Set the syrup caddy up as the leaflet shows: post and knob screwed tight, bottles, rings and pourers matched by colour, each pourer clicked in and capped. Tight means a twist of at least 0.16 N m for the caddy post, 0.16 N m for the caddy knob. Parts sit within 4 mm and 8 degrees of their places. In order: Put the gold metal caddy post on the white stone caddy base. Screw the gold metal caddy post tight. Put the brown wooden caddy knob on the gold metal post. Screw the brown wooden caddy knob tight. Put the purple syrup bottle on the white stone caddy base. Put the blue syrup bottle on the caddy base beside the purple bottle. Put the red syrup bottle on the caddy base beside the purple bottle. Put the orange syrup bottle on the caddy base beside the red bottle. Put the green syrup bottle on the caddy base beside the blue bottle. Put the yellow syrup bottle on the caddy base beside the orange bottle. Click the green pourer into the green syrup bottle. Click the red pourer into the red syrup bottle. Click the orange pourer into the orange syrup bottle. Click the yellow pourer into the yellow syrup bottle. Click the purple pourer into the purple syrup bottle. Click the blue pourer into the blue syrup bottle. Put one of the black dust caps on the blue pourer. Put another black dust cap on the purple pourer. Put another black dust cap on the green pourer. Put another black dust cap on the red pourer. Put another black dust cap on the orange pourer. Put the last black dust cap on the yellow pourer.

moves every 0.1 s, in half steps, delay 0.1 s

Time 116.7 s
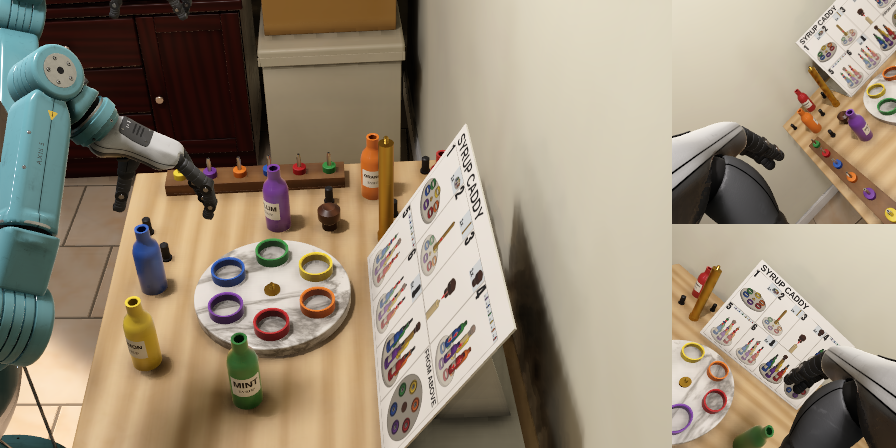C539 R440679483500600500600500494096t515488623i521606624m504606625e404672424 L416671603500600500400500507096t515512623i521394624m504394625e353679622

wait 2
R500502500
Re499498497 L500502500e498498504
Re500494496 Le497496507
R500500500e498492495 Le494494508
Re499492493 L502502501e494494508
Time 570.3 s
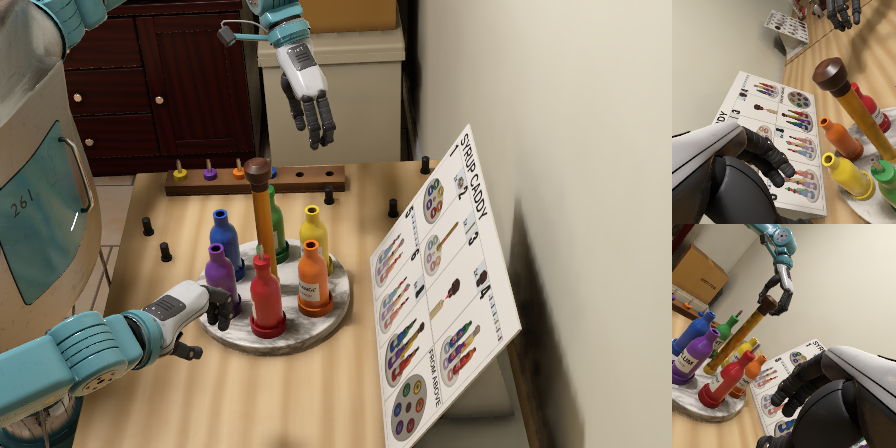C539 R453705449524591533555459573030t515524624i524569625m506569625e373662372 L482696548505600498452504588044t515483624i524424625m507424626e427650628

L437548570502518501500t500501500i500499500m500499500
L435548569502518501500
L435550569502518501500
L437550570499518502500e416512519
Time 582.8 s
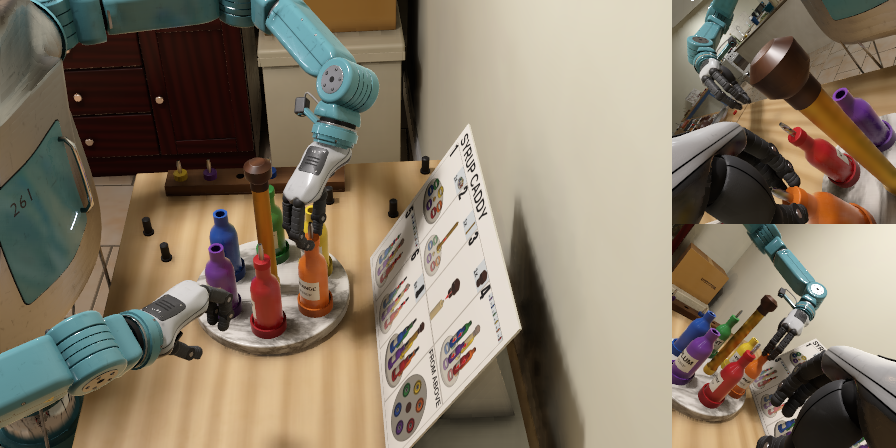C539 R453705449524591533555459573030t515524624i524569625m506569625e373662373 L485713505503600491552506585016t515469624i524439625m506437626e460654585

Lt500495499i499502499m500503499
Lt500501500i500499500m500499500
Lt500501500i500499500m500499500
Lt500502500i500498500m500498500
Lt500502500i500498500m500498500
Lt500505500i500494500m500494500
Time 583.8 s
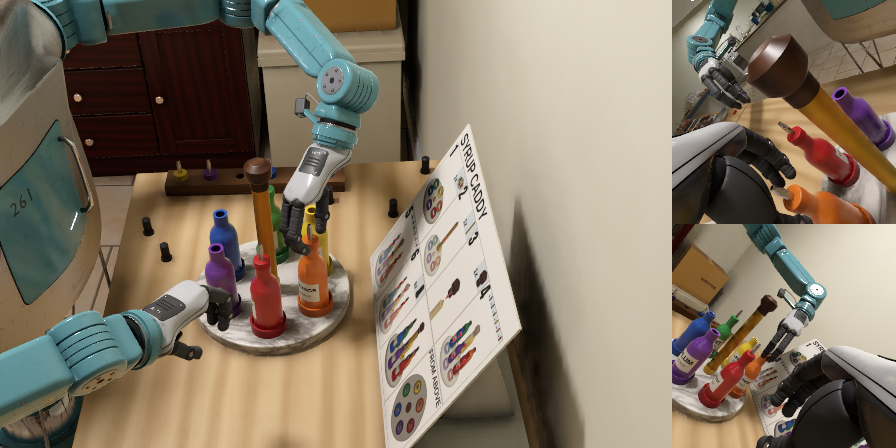C539 R453705449524591533555459573030t515524624i524569625m506569625e373662373 L485713505503600491552506585040t515481624i524425625m507425625e460654585

hold
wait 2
L500494500
L500486500
L500472500
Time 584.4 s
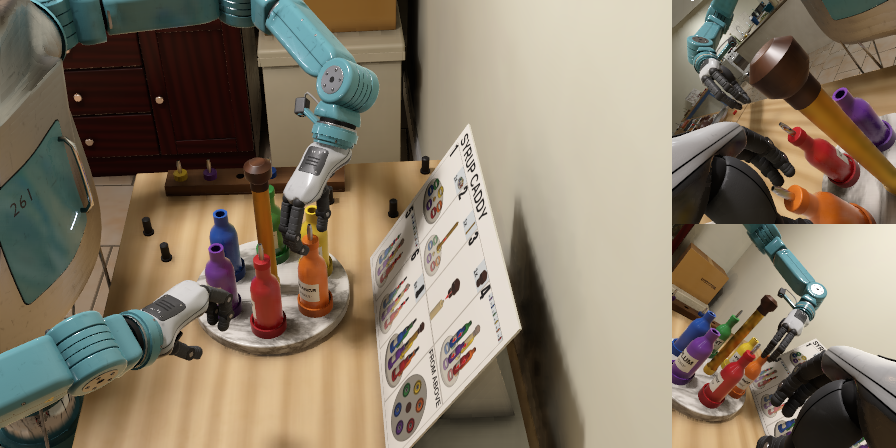C539 R453705449524591533555459573030t515524624i524569625m506569625e373662373 L485712505503600491552506585044t515482624i524424625m507423625e460654585

L500460500
L502448501
L502444505e497470505
L505458531502494501500
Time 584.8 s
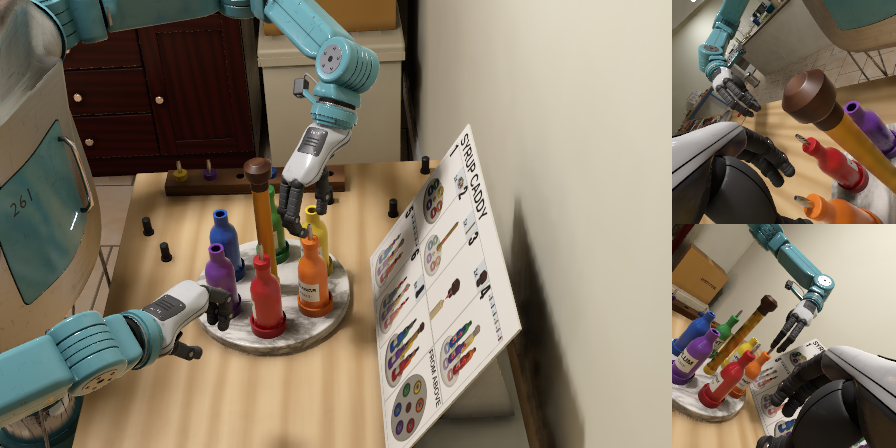C539 R453705449524591533555459573030t515524624i524569625m506569625e373662373 L485703505504600491552506585044t515482624i524424625m507423625e459651586

L510474560504488502500
L513488585503486503500
L513496596503484503500e469496567
L511502600504482502500
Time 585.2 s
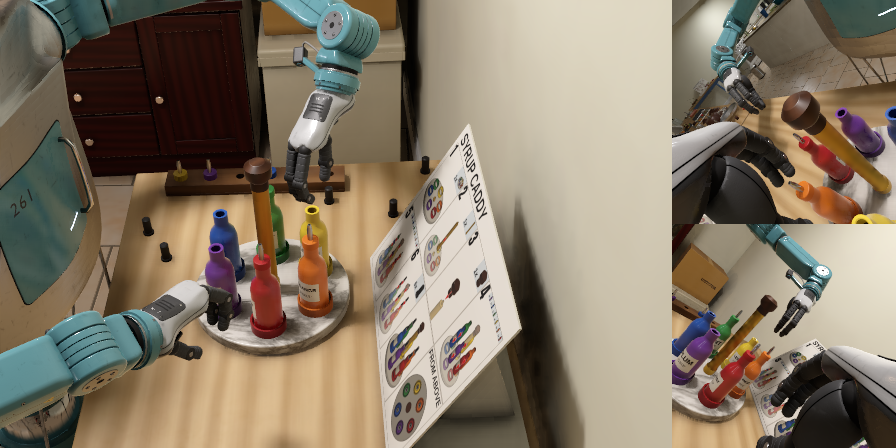C539 R453705449524591533555459573030t515524624i524569625m506569625e373662372 L487698522503600494543505590044t515482624i524424625m507423625e454647598

L505502599504482502500
L484506596504482502500
L463514591502482501500e434502580
L443518580502482501500
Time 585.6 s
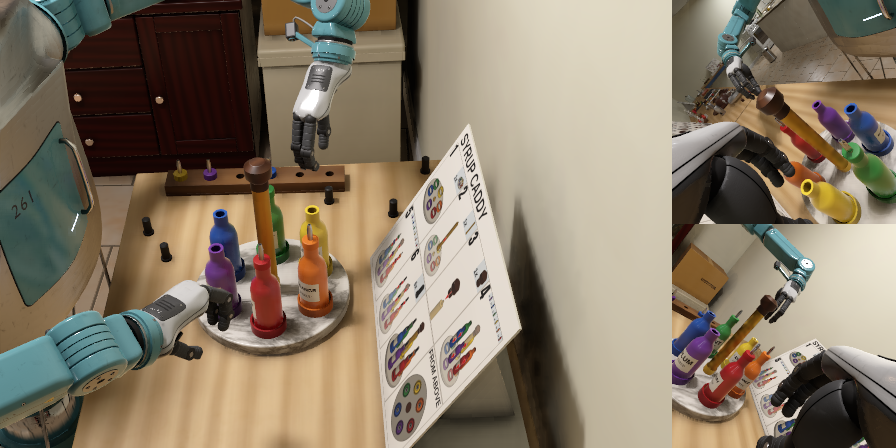C539 R453705449524591533555459573030t515524624i524569625m506569625e373662372 L486699540503600496532503595044t515482624i524424625m507423625e447648610

L432518572501482503500
L427518568499482502500
L426518565500484500500
L426520565500484500500
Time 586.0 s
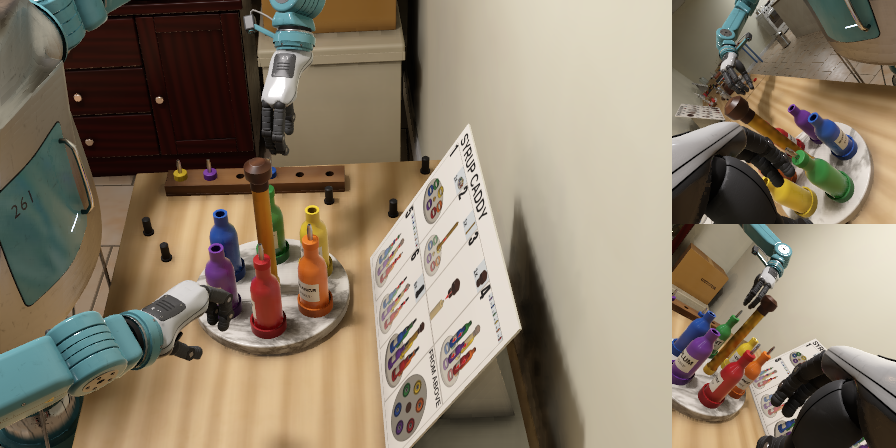C539 R453705449524591533555459573030t515524624i524569625m506569625e373662372 L471703555503600496519503598044t515482624i524424625m507423625e429650627

L425522562499482502500
L425524562501484503500
L426522560502484501500
L423524557502486501500e386518518
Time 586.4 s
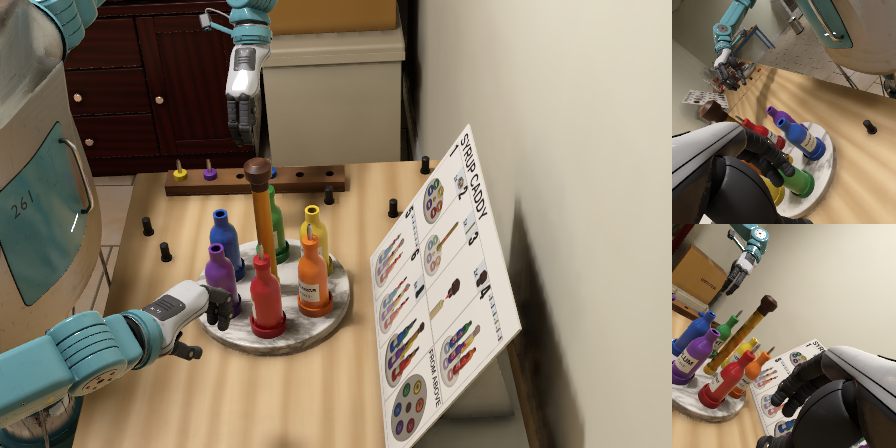C539 R453705449524591533555459573030t515524624i524569625m506569625e373662372 L455708569504600497507503600044t515482624i524424625m507423625e406654637

L421528552499488502500t500501500
L419534546499492502500
L417538541500494500500i500499500e389510488
L415538536502494501500
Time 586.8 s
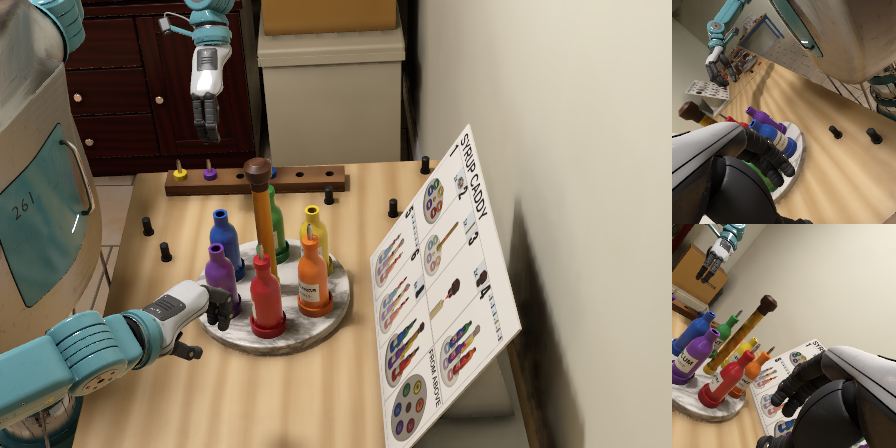C539 R453705449524591533555459573030t515524624i524569625m506569625e373663372 L438715580504600497499503600045t515483624i524424625m507423625e381657639

L417538532
L434546529501496503500
L455552526e455504483
L477552520
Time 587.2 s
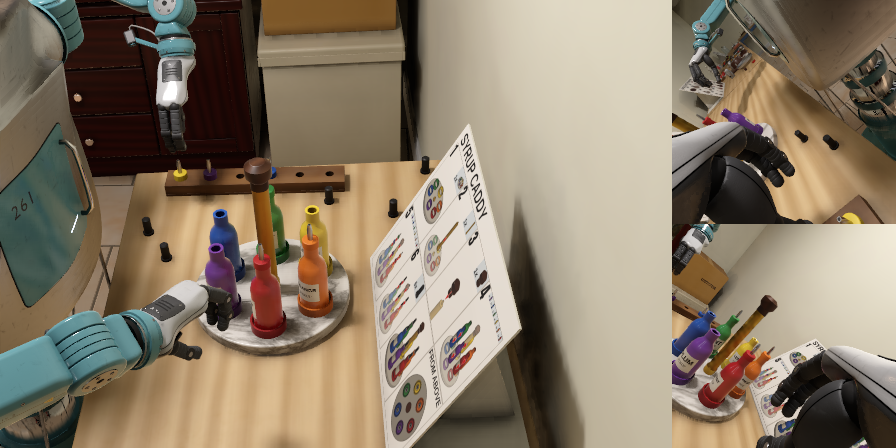C539 R453705449524591533555459573030t515524624i524569625m506569625e373663372 L423724586504600497495503600045t515483624i524423625m507423625e361657634

L491544514500500500500
L498530508
L500518504
hold
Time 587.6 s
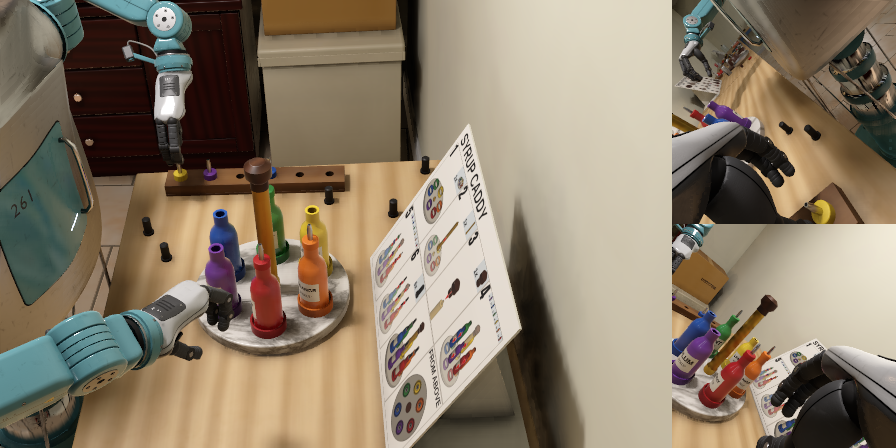C539 R453705449524591533555459573030t515524624i524569625m506569625e373662372 L421732589504600497495503600045t515483624i524423625m507423625e359659634

hold
hold
L500506500
L499512502t500499500
L499520502i500501500
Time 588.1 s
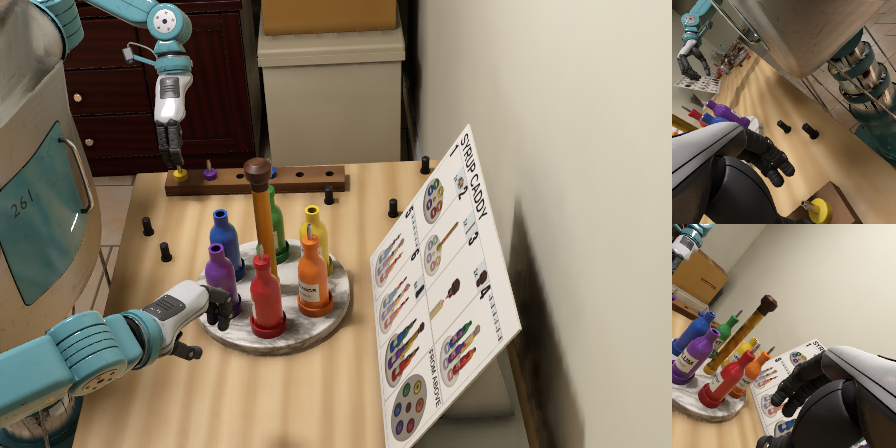C539 R453705449524591533555459573030t515524624i524569625m506569625e373662372 L421733589504600497495503600045t515483624i524423625m507423625e359659634

L501526503i500502500m500501500
L501530503t500496500i499502500
L499530502t500498500i500502500m500502500
L498526499t500497500m500501500e506512501
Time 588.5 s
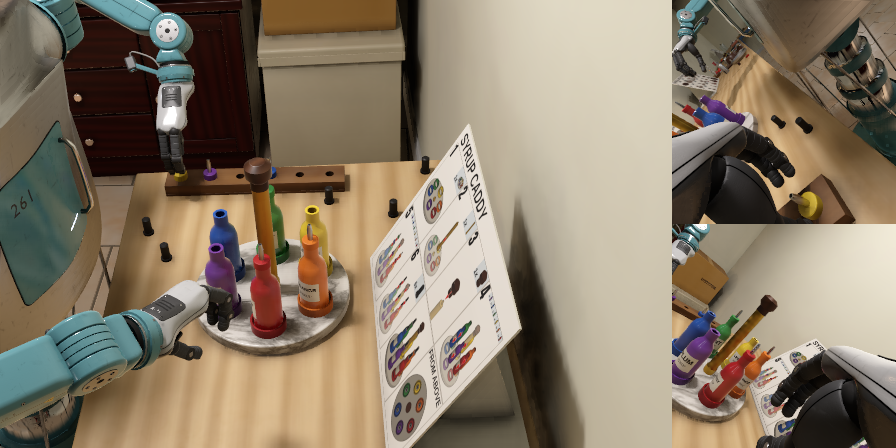C539 R453705449524591533555459573030t515524624i524569625m506569625e373662372 L421738590504600497495503600043t515482624i524424625m507424625e361660635

L498522499t500493499i500504500m500503500
L500518500t500499500i500501500m500500501
L500514500t500502500m500501500
hold
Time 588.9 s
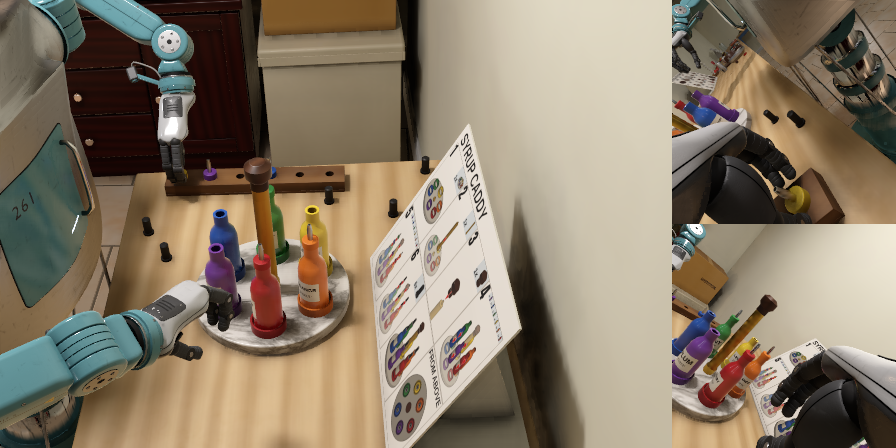C539 R453705449524591533556459572030t515524624i524569625m506569625e373663372 L420743590504600497495503600035t515477624i524427625m506426625e363661635

Lt500502500
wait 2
Lt500499500
Lt500494500i500503500m500502500
Lt500498500i500502500
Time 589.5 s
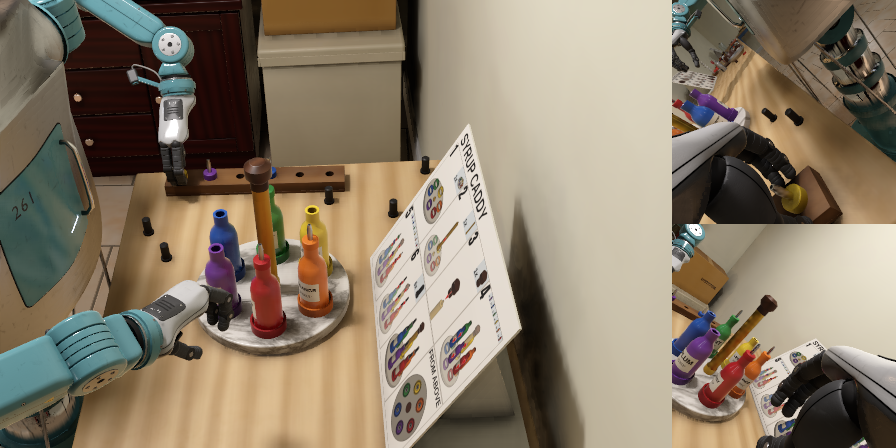C539 R453705449524591533555459573030t515524624i524569625m506569625e373663372 L421744590504600497495503600038t515480624i524426625m506426625e363662635

Lt500496500i500502500
Lt501490498i499506499m500505499
Lt500499500i500501500m500501500
Lt500495499i500503500m500503500
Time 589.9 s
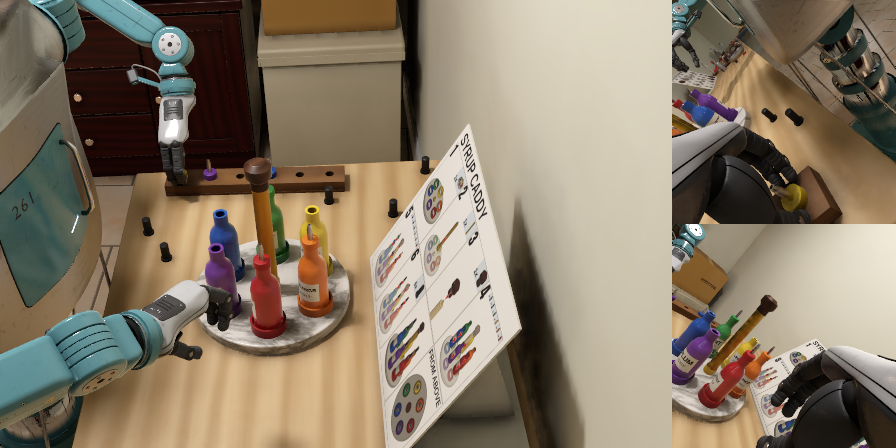C539 R453705449524591533555459573030t515524624i524569625m506569625e373663372 L420744590504600497495503600026t516472624i524431625m506430625e363662635

Lt499500501i500503501m500503501
Li500504500
Lt500498501i500505500m500504500
Lt500497500i500506500m500505500
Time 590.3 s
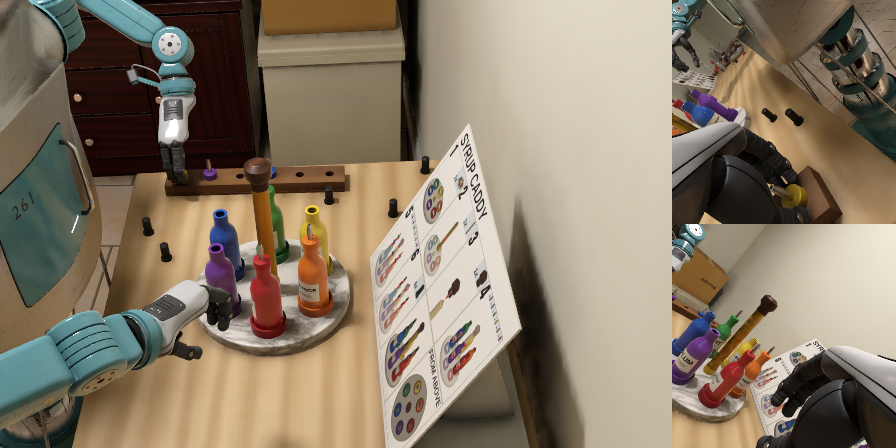C539 R453705449524591533555459573030t515524624i524569625m506569625e373663372 L420744590504600497495503600022t515471624i524434625m506433625e363662635

Lt500496500m500505500
Lt500500499i500500499m500505500
Lt500495499i500503499m500502499
L500502500t501488497i499506498m500504498
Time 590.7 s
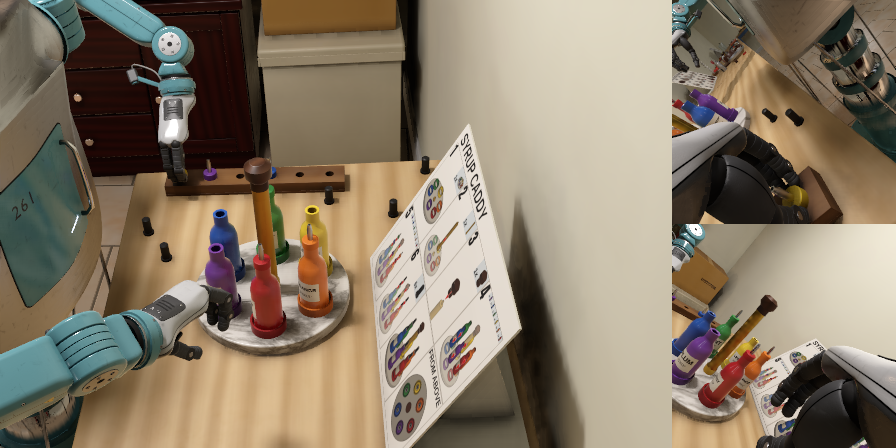C539 R453705449524591533555459573030t515524624i524569625m506569625e373663372 L420744590504600497495503600019t515471625i524437625m506437626e363662635

Lt501483495i499509498m500506497
Lt501485496i499507498m500505497
Lm499506497
Lt502485496i498507498
hold
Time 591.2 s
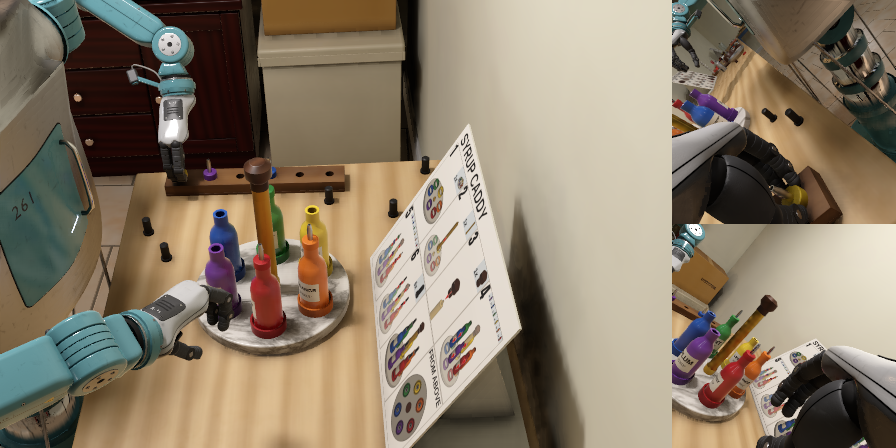C539 R453705449524591533555459573030t515524624i524569625m506569625e373663372 L420744590504600497495503600016t515469624i524438625m507437625e363662635

Lt502485495
Li499508497m500507497
hold
L500500500t502484495i499509497
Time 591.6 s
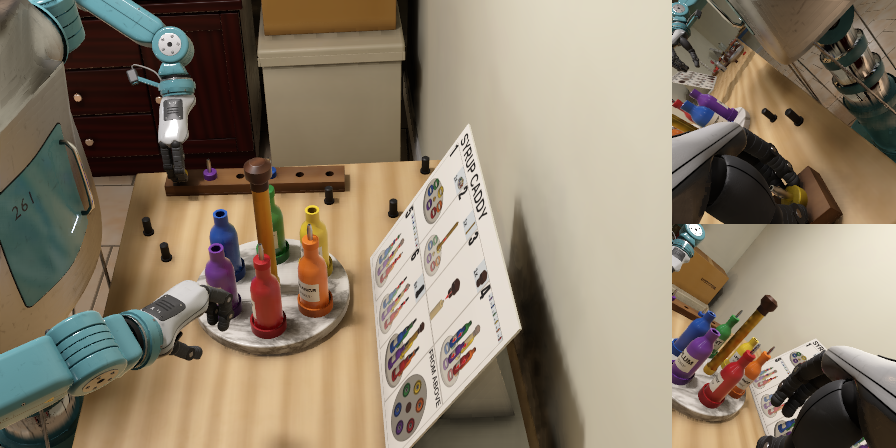C539 R453705449524591533555459573030t515524624i524569625m506569625e373663372 L420744590504600497495503600016t515469624i524438625m506437625e363662635

L500496500
L500490500t502483494
L500484500m500508497
L500478500
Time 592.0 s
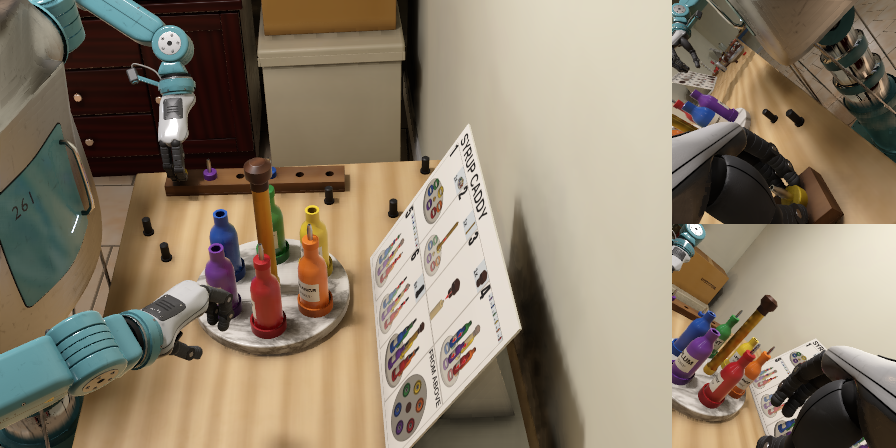C539 R453705449524591533555459573030t515524624i524569625m506569625e373663372 L420743590504600497495503600016t515469624i524438625m506437625e363661635

L500474500
L501472498
L511472494
L523468489500498500500
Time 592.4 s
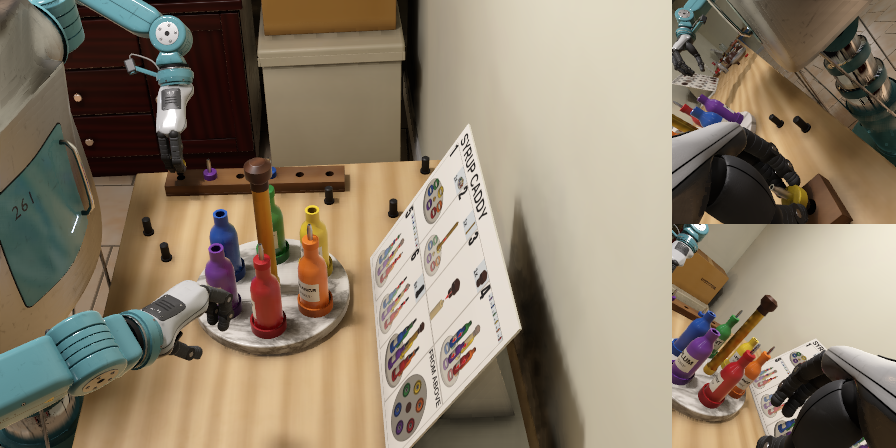C539 R453705449524591533555459573030t515524624i524569625m506569625e373663372 L421738590504600497495503600016t515468624i524438625m506437625e361659634

L534460483
L542454480498496499500e529504509
L552450478498496499500
L557446476500494500500
